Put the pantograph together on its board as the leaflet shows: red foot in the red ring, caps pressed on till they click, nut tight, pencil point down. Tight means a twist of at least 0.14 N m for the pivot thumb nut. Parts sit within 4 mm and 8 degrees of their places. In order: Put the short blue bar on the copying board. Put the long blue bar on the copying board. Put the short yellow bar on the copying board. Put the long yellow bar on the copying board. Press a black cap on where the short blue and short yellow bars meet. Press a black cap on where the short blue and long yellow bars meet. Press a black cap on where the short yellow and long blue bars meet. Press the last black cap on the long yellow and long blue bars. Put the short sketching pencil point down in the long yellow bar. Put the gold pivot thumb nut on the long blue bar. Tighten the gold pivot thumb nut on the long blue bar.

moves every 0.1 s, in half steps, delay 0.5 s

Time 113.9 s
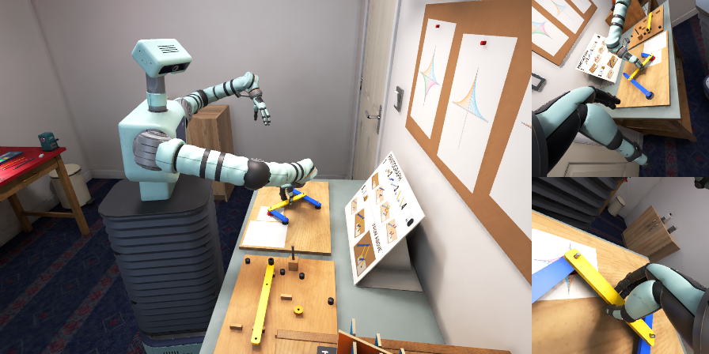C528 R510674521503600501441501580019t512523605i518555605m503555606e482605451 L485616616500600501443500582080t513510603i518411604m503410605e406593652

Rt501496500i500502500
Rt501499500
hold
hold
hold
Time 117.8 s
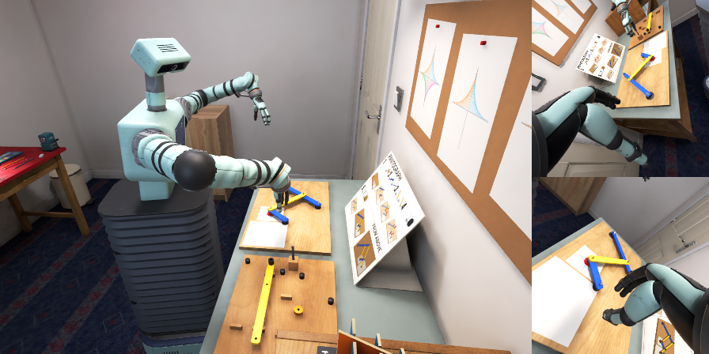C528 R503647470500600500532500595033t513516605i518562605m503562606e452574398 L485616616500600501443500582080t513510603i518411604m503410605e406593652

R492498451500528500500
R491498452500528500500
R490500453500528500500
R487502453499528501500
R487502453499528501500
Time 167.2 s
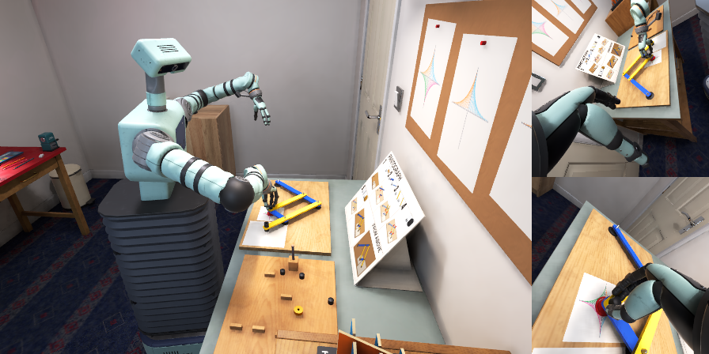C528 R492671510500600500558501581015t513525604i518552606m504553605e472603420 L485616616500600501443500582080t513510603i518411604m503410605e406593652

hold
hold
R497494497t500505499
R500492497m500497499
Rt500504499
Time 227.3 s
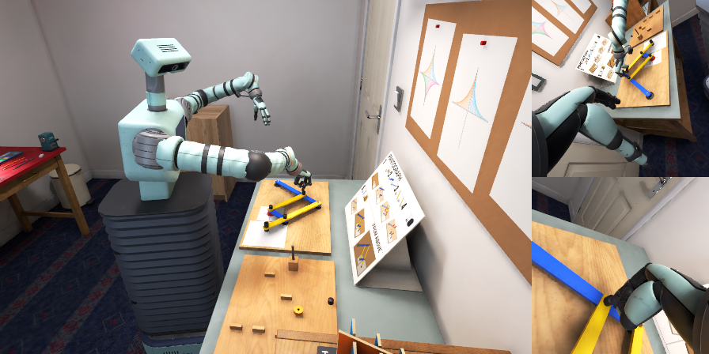C528 R528667533500600500587500550000t518537568i515539604m505537562e483600454 L485616616500600501443500582080t513510603i518411604m503410605e406593652

hold
Ri499504502
Ri499505502
Ri499506502
R499510496i499507502
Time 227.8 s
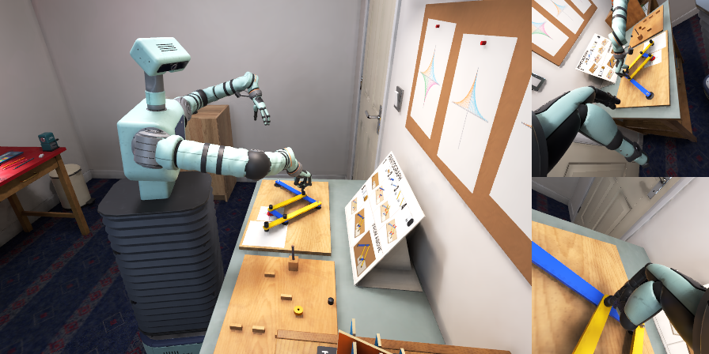C528 R528668533500600500587500550000t518537568i515537603m505537562e483599455 L485616616500600501443500582080t513510603i518411604m503410605e406593652

R500510497
R503510497
R504510496i498509503
R504510496i498511503
hold
hold
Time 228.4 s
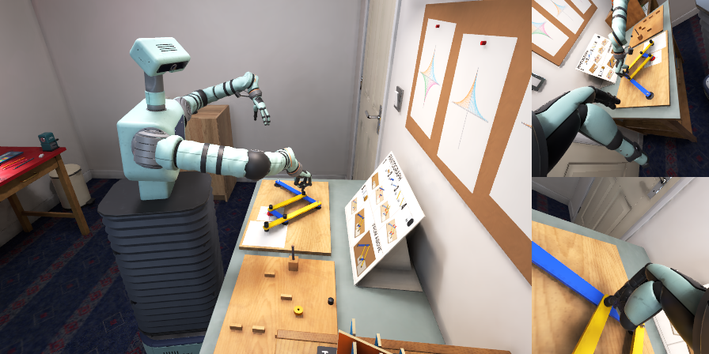C528 R529668533500600500587500550000t518537568i515537603m505537562e483599455 L485616616500600501443500582080t513510603i518411604m503410605e406593652

R501502496i498513504
R503494497
R500488500i498512503
R493484504i498509502
R492484503i500497499
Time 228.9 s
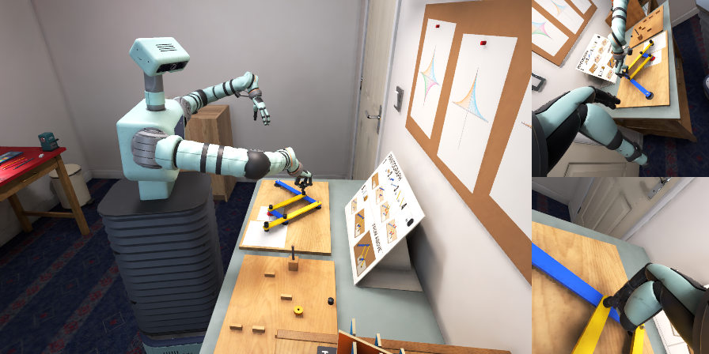C528 R529668534499600500587500550000t518536568i515535603m505537562e483600456 L484616616500600501443500582080t513510603i518411604m503410605e406593652

Ri501495499
Ri501495499
R499498499
hold
Rt500500506i499508502m500500503
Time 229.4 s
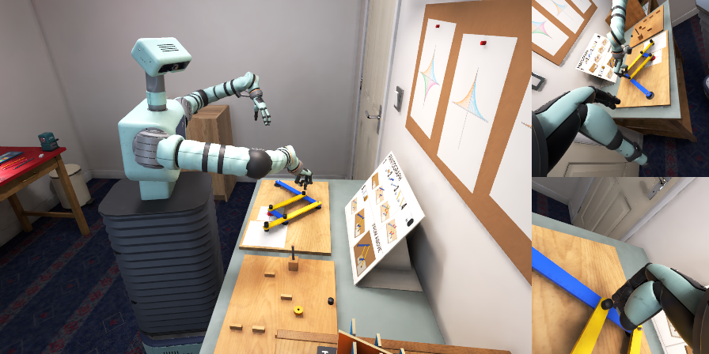C528 R529666534499600500587501550000t518537568i513546606m505537562e483598456 L485616617500600501443500582080t513510603i518411604m503410605e406593652

Rt498493524i498522504m499502517
Rt496473535i501539502m498519535
Rt496457528i502537499m498546537
Rt497462513i503528497m499544524
Rt499476500i503517496m500530508
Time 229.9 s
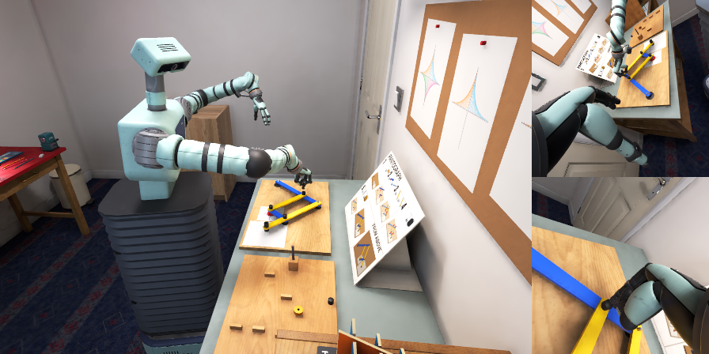C528 R529666534499600500587501550000t518537568i515540604m505537563e483598456 L485616616500600501443500582080t513510603i518411604m503410605e406593652

Rt499490498m500516500
hold
hold
hold
hold
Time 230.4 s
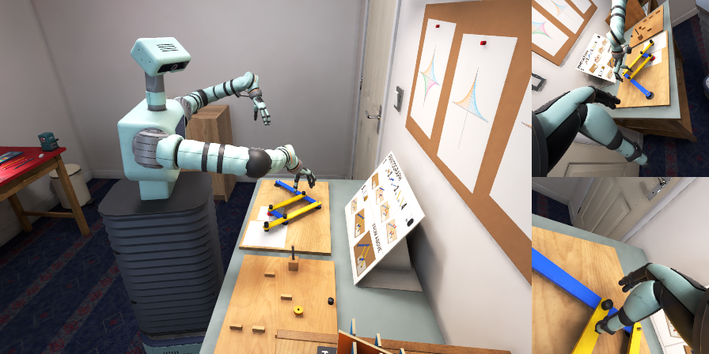C528 R529666534499600500587501550072t513496605i516583606m503578606e483598456 L485616616500600501443500582080t513510603i518411604m503410605e406593652

R497500497t500505501i500491501m500495500
R499502499t500510501i500485501m500489500
R499506499t500513501i500486501m500488500
R497508497t500512500i500488500m500488500
R497508497t500511500i500488500m500488500
R497510497t500511500i500489500m500488500
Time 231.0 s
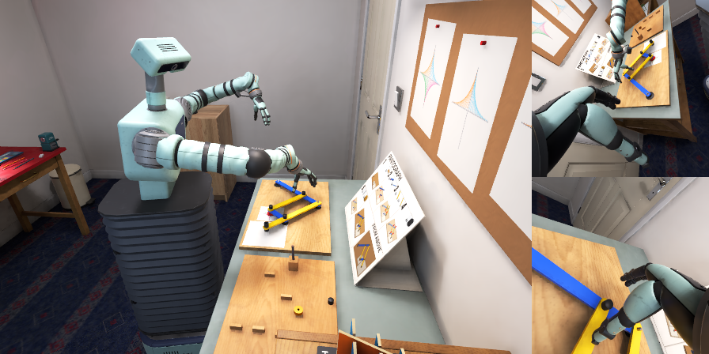C528 R529666534499600500587501550081t512490603i518589604m503589605e483598456 L485616616500600501443500582080t513510603i518411604m503410605e406593652

R497510497t500512500m500488500
R497510497t500511500i500495500m500495500
R497506497t500503500i500496500m500495500
Rt500503500m500496500
Rt501503499i500497499m500497499
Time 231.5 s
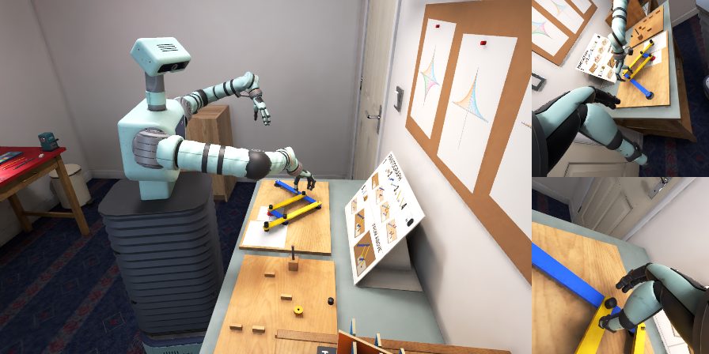C528 R529669534499600500587501550045t512509605i517565605m503569605e483600456 L485616616500600501443500582080t513510603i518411604m503410605e406593652

R499496499t501513497i500491498m500495499
Rt500504500i500498500m500496500
Rt500502501i500498501m500496501
R499498499t499500501i500498501m500496500
Rt500503500i500496500m500495500
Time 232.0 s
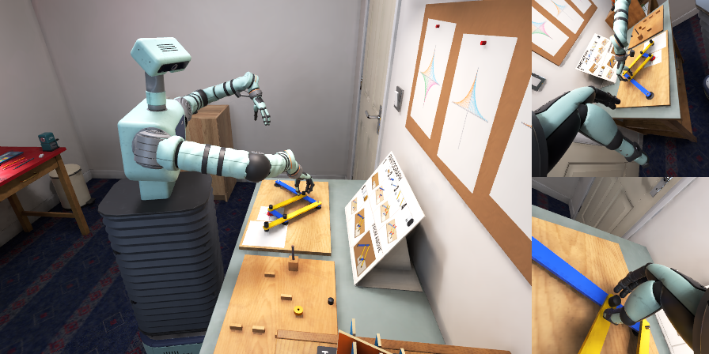C528 R529671534499600500587501550029t512518605i517559605m503560605e483601456 L485616616500600501443500582080t513510603i518411604m503410605e406593652

Rt500504500i500494500m500495500
Rt500504500i500495500m500495500
Rt500499500m500495500
Rt500502499m500499499
Rt501507498i500495498m500499499
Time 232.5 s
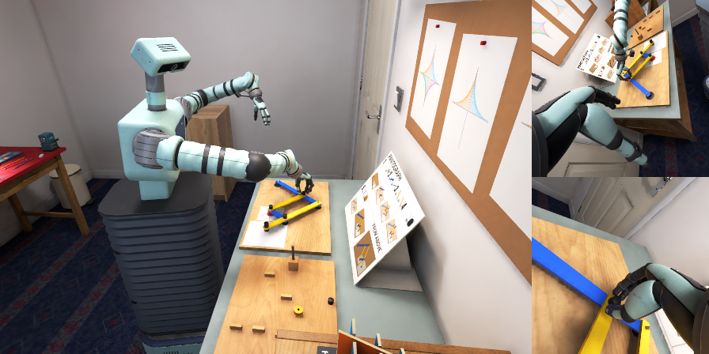C528 R529671534499600500587501550016t513525604i517553605m503554605e483601456 L485616616500600501443500582080t513510603i518411604m503410605e406593652

Rt501510498i500494498m500499499
Rm500498499
hold
Rt500507498i499495498
Rt500506498
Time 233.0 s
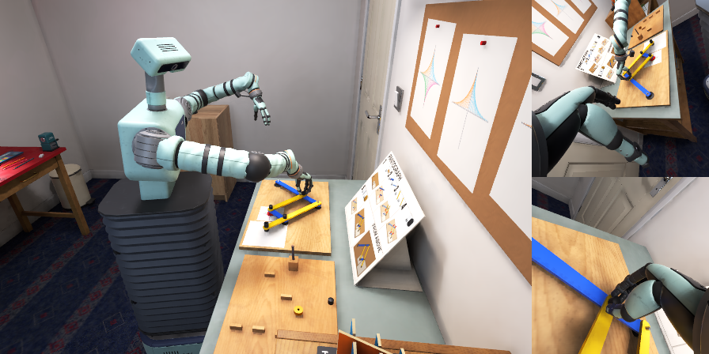C528 R529671534499600500587501550011t513526604i518549606m503549605e483601457 L485616616500600501443500582080t513510603i518411604m503410605e406593652

hold
hold
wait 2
R499494496
R497492497
R499492499
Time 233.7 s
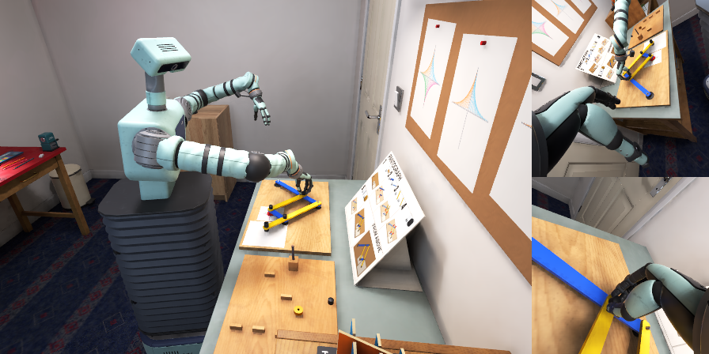C528 R529671534499600500587501550009t513527604i517549605m503550605e483602457 L485616616500600501443500582080t513510603i518411604m503410605e406593652

hold
hold
hold
R499498496
R499500496
Rt500508497
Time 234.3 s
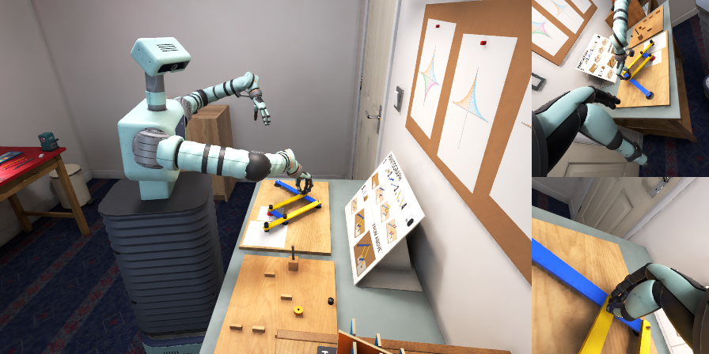C528 R529670534499600500587501550010t513527604i517549605m503549605e483601456 L485616617500600501443500582080t513510603i518411604m503410605e406593652

Ri500494498
Rt500508498
hold
Rt500506499i500496499
Rt500502500i500499500m500499500
Rt500499500i500501500m500501500
Rm500502500
Rt500498500i500502500m500502500
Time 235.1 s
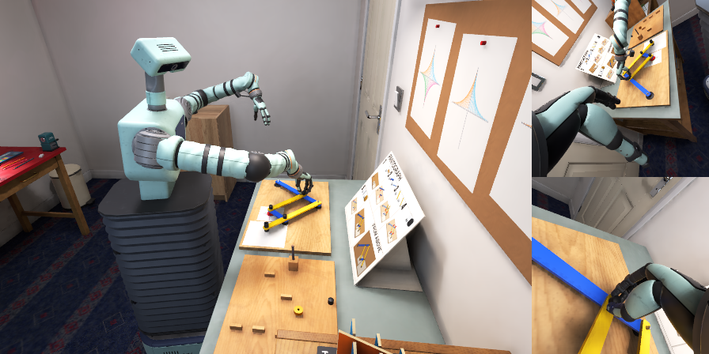C528 R529671534499600500587501550009t513527604i518549605m503549605e483601456 L485616616500600501443500582080t513510603i518411604m503410605e406593652

Rt500498500i500502500m500503500
Rt500494500i499507500m500507500
Rt500493500i499509500m500509500
hold
hold
hold
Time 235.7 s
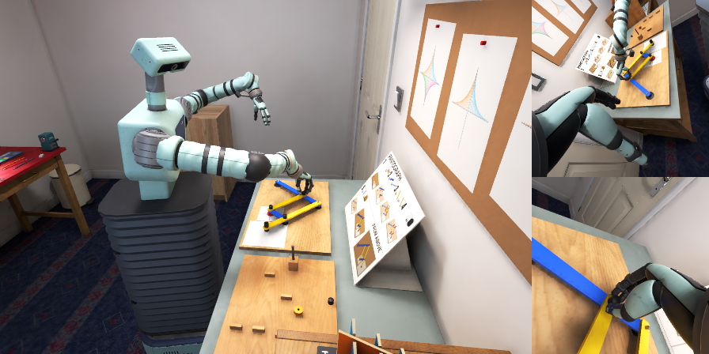C528 R529671534499600500587501550014t513525605i518552606m503551605e483601456 L485616616500600501443500582080t513510603i518411604m503410605e406593652

hold
Rm501500500
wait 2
R497480497
R496464496
R497462497
R499466496500502500500
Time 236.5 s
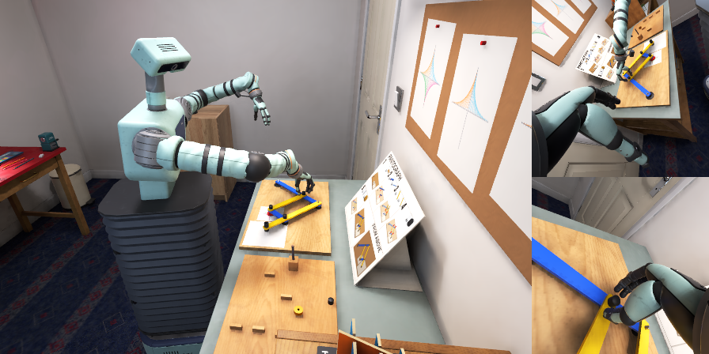C528 R529671534499600500587501550030t513518605i517561606m503561605e483601456 L485616616500600501443500582080t513510603i518411604m503410605e406593652

R498472487500504500500
R500478475500504500500
R502482458500504500500e501482467
R502484441500504500500
R502486426500504500500
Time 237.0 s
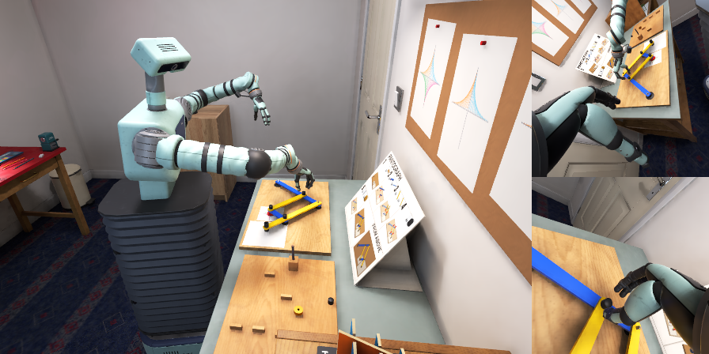C528 R529664534500600500587500550030t513518605i517561606m504561605e483598455 L485616616500600501443500582080t513510603i518411604m503410605e406593652

R503488414500504500500
R503490405500504500500
R505490398499504501500
R506488394499504501500e471478427
R509486391500506500500
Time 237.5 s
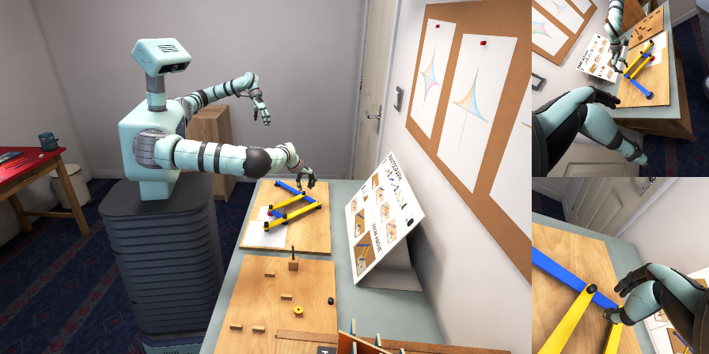C528 R530660523500600500589500546030t513518605i517561606m504561605e483594447 L485616616500600500443500582080t513510603i518411604m503410605e406593652

R509486391500506500500
R507488392
R505492401499504501500
R503496405499506501500e466482458
R503498408500504500500
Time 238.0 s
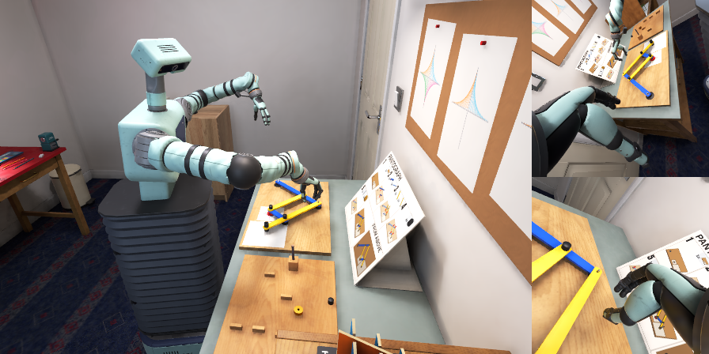C528 R532657493500600500591500542030t513518605i517561606m504561605e475588421 L485616616500600500443500582080t513510603i518411604m503410605e406593652

R503500408500504500500
R503502405500504500500
R505500401500504500500
R500500400500504500500
R498504400500504500500
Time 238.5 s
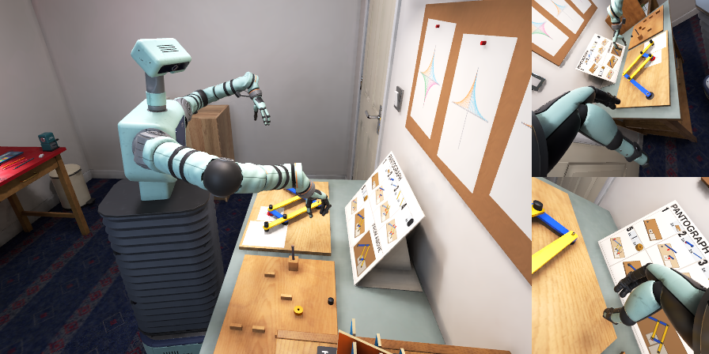C528 R534655466500600500592500538030t513518605i517561606m504561605e464584407 L485616616500600501443500582080t513510603i518411604m503410605e406593652

R498502402500504500500
R495502405499504501500
R494504412499504501500
R496506421499504499500
R498506425499504499500
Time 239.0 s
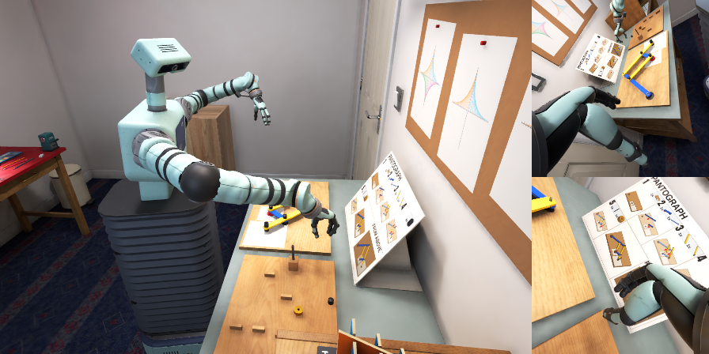C528 R535656441500600500594500535030t513518605i517561606m504561605e456582399 L485616616500600501443500582080t513510603i518411604m503410605e406593652

R501506434500504500500e494510497
R499508446500504500500
R497512458499504499500
R495520465
R498522470
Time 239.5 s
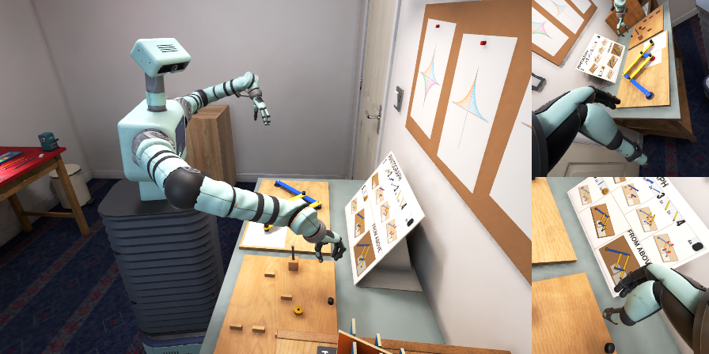C528 R534658417500600500595500531030t513518605i517561606m504561605e448582394 L485616616500600501443500582080t513510603i518411604m503410605e406593652

R498528473500500500500
R497532477
R494536483
R494536489
R496522493
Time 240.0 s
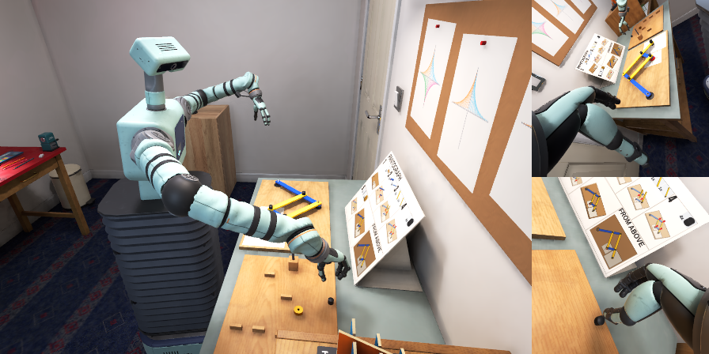C528 R534663404500600500596500529030t513518605i517561606m504561605e446586393 L485616616500600501443500582080t513510603i518411604m503410605e406593652

hold
hold
hold
hold
hold
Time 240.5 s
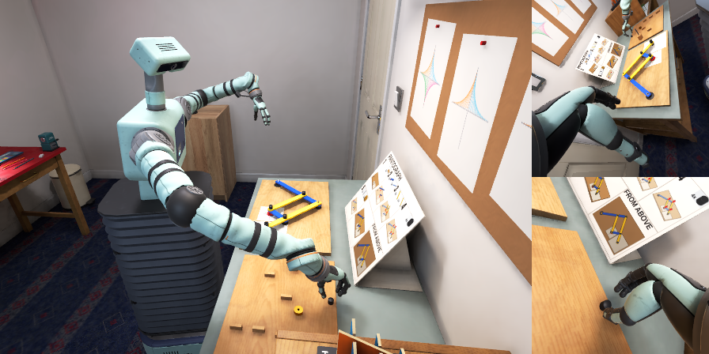C528 R533673399500600500596500529030t513518605i517561606m504561605e447594394 L485616616500600501443499582080t513510603i518411604m503410605e406593652

R499496501
hold
R499496501
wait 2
R497506503
R497514503
R497514500
R496512499
R496510501
R499506501
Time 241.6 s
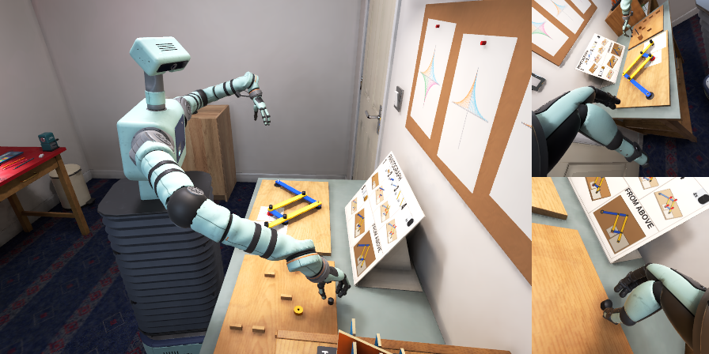C528 R534673399500600500596500529030t513518605i517561606m504561605e447595394 L485616616500600501443499582080t513510603i518411604m503410605e406593652

R500502500
R499498501
hold
hold
Rt500503500i500495500m500497500
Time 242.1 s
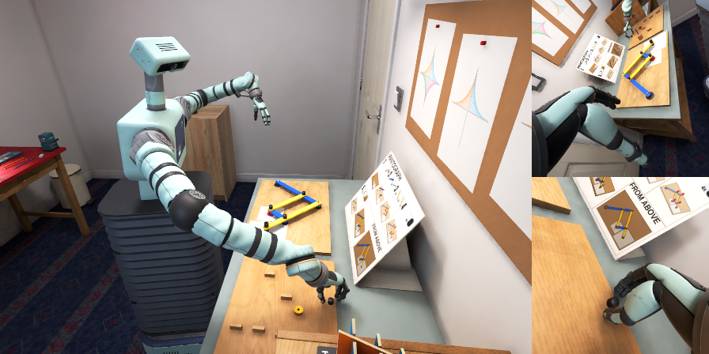C528 R533677399500600500596500529030t513518605i517561606m504561605e448598395 L485616616500600501443499582080t513510603i518411604m503410605e406593652

Rt500505500i500493500m500495500
Rt500505500i500493499m500495500
Rt500505500i500493499m500495500
Rt500504500i500494500m500495500
Rt499504500m500495500
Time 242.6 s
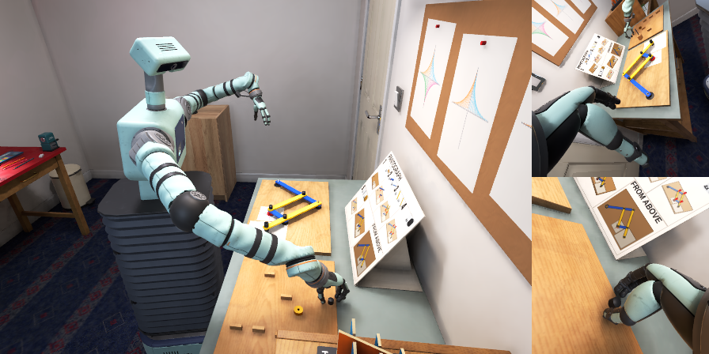C528 R533678399500600500596500529030t513518605i517561606m504561605e448598395 L485616616500600501443499582080t513510603i518411604m503410605e406593652

Rt499505500i500495500m500495500
Rt500505500i500494500m500495500
Rt500501500i500496500m500499500
Rt501506498i500497498m500499499
Rt501510496i500495497m500498498
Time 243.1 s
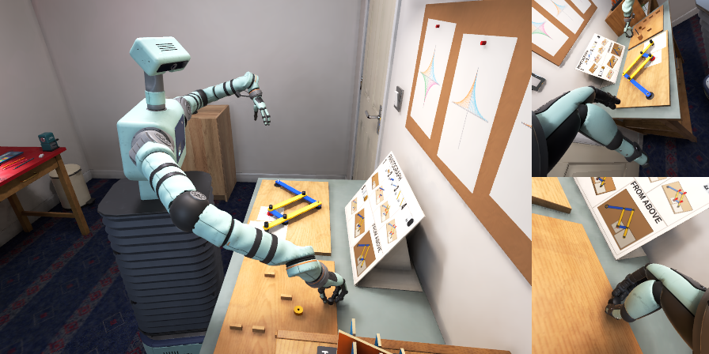C528 R533678399500600500596500529014t513525605i517550606m504553605e448598395 L485616616500600501443499582080t513510603i518411604m503410605e406593652

Rt501510497
Rt500507498i500496499
R497494500i500497499m500496498
R497484500
R499474501
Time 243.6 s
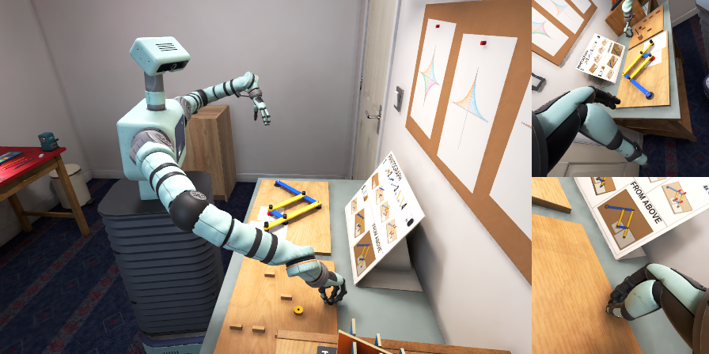C528 R533678399500600500596500529009t513527605i517547606m504550606e448598395 L485616616500600501443499582080t513510603i518411604m503410605e406593652

R499466501e501474496
R497462503
R500454511
R502446524t500507498
R502440552m500496499
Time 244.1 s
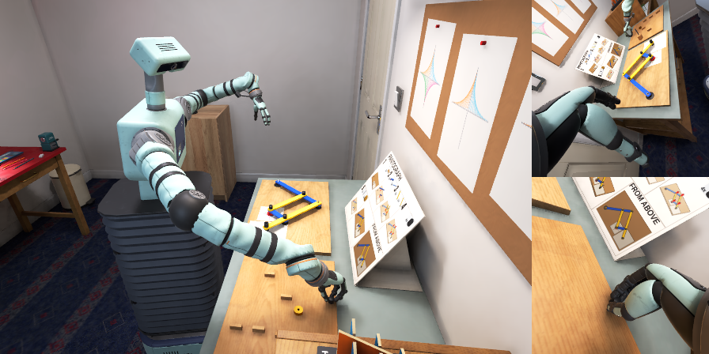C528 R533676399500600500596500529007t513528604i518546605m503551605e448597395 L485616616500600501443499582080t513510603i518411604m503410605e406593652

R504440576t500508498i499497499
R508456583500498500500m500495498
R509476585500496500500t500508498i499496499
R506484582501496501500m501494498
R504486582501494501500e530488521
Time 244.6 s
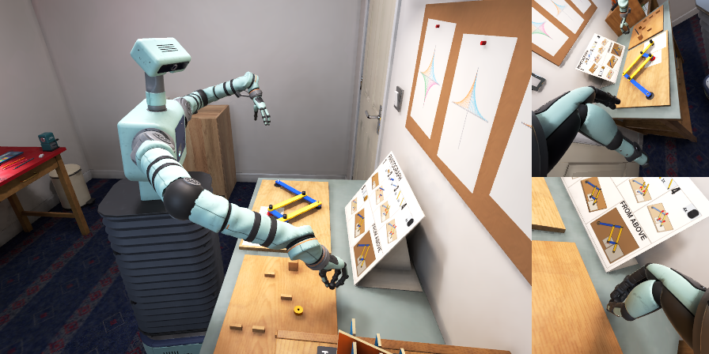C528 R534664403500600500596500528007t513528604i518545605m503551605e447588393 L485616616500600501443499582080t513510603i518411604m503410605e406593652

R504486585500494500500
R505484589500494500500
R504486593503494500500
R502492595501494499500
R502494592500494500500
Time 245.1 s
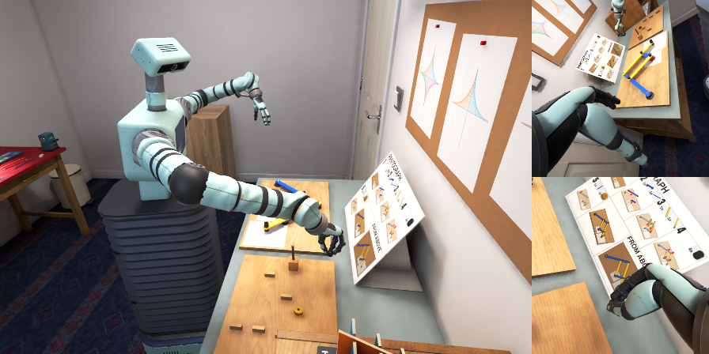C528 R536656426500600500595500531007t513529604i517545605m503551605e451581396 L485616616500600501443499582080t513510603i518411604m503410605e406593652

R504496590500494500500
R504498590500494500500
R504500590500494500500
R507502596501494499500
R507506599501496499500e544514563
